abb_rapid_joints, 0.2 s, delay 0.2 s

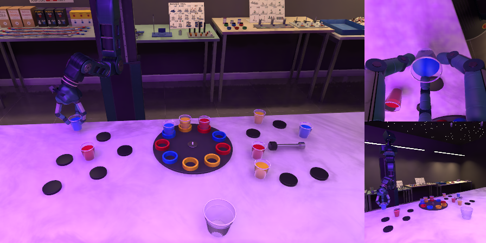R joints 20 0 120 -27 -89 -142, 373 -161 74, 0 0 -100, -43 91 0, 43, tips 0 -28 152, 27 15 152, -27 15 152. Torso joints 813. Base. Camera 1371 156 671, -83 11 -54, 13 99 0
MoveAbsJ [20.3,-0.1,119.6,-26.7,-88.5,-142.2], vmax, fine, tool0;
g_MoveTo 43.2;
Set_thumb [0.0,-28.2,151.8];
Set_index [26.7,15.4,152.0];
Set_middle [-26.6,15.3,151.9];
Set_torso [813.2];
Set_base [0.0,0.0,0.0];

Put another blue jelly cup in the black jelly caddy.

MoveAbsJ [6.6,3.4,120.0,-26.8,-91.8,-144.2], vmax, fine, tool0;
g_MoveTo 28.4;
Set_thumb [0.0,-18.3,148.3];
Set_index [13.6,7.9,147.3];
Set_middle [-13.4,7.8,147.2];
Set_base [0.2,0.0,0.0];
